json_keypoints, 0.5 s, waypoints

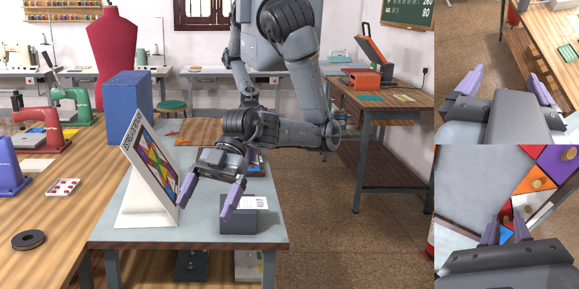R 27 -197 877, 0 0 -100, -82 -58 0, 30. L 306 563 1096, 49 59 -64, 77 -64 0, 94. Base. Camera 388 1268 1489, -14 -93 -34, -99 16 0
{"right": {"points": [27.2, -196.7, 996.9, 47.1, -182.3, 876.9, 6.4, -211.1, 877.0]}, "left": {"points": [247.0, 492.6, 1172.7, 349.8, 526.5, 1095.7, 262.3, 599.7, 1095.5]}, "base": [0.0, 0.0, 0.000]}

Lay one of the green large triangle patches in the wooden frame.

{"right": {"points": [23.3, -219.1, 1022.3, 43.3, -204.6, 902.2, 2.6, -233.5, 902.3]}, "left": {"points": [246.8, 492.9, 1172.8, 349.6, 526.7, 1095.8, 262.1, 599.9, 1095.6]}, "base": [0.1, 0.0, 0.000]}
